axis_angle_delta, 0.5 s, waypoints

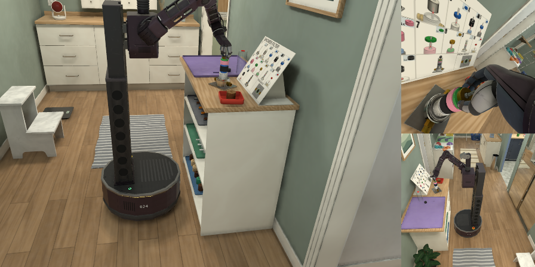R 489 -94 1032, 0 0 -100, 44 -90 0, 23, tips 13 22 104, 20 56 105, 5 58 105, -8 35 48, -18 35 43. Base. Camera -34 -1785 1463, 21 86 -46, 98 -21 5

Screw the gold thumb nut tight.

position: 0.0 -0.1 -0.1; rotation: 0.03 0.03 -1.00 2.0; gripper: 0.8; thumb: 0.2 0.9 -0.2; index: 0.0 -0.4 -0.1; middle: 0.0 -0.6 -0.2; ring: 0.0 0.1 -0.1; little: 0.0 0.0 -0.1
base: 0.0 0.0 0.0
